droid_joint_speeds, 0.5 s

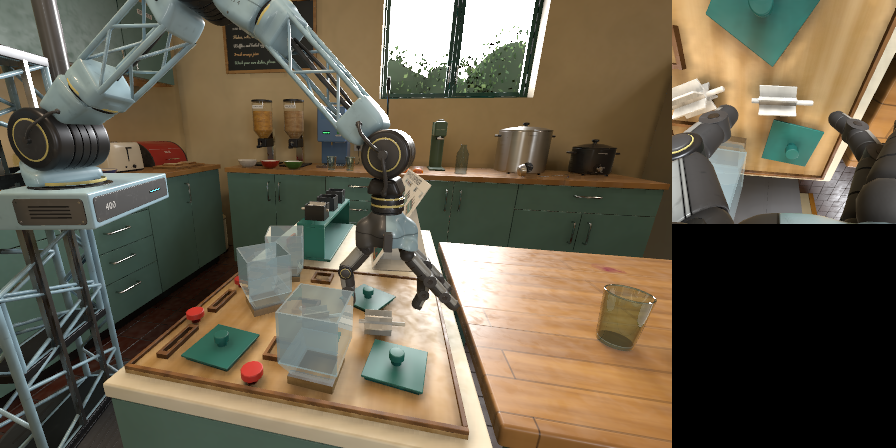R joints 15 50 -7 86 8 43 -15, 785 -255 87, 2 0 -100, 98 -17 2, 109, tips 0 -67 176, 30 125 157, 0 65 178, -30 124 158. Torso joints 495. Base. Camera 651 -780 394, 7 96 -28, 100 -7 1

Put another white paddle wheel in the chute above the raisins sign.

[0.00, 0.02, 0.00, 0.00, 0.00, -0.03, 0.00, 0.28, 0.000, 0.000, 0.000, 0.000, 0.000, 0.000, 0.000, 0.000, 0.000, 0.000, 0.000, 0.000, -0.001, 0.000, 0.000, 0.000]
